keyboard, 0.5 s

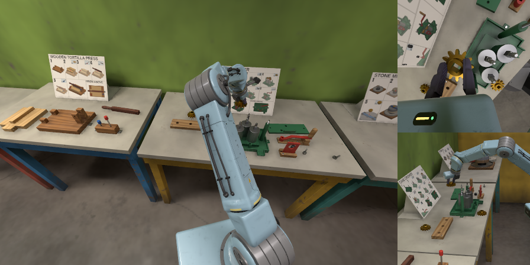R 238 481 708, 43 86 28, 56 0 -83, 31. Base. Camera 696, 0 71 70, 100 0 0

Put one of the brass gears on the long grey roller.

> d30 r9 s60 q16 x31
